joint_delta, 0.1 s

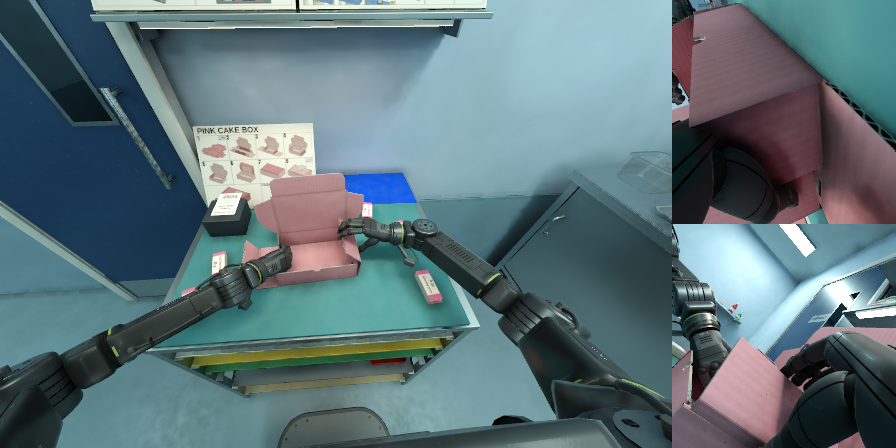R joints 36 37 -47 75 144 -57 -98, 528 -81 962, 12 79 -60, 9 60 80, 78, tips 14 -12 103, 17 77 106, 3 80 105, -10 80 103, -23 81 89. L joints 34 48 -65 108 4 -24 -18, 545 120 899, 86 10 -51, -11 99 1, 0, tips 7 -33 103, 17 -42 104, 5 -43 105, -11 -43 101, -23 -42 91. Torso joints 780. Base. Head -5 46. Camera 129 -10 1452, 69 -6 -72, -9 -100 0

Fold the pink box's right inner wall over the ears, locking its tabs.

R499468529433501449478488t499503501i500490500m500488500r500489500l500489502 L452482539477426535508500t511462476i499518490m499512493r501504499l500500500 B500500500 E499500
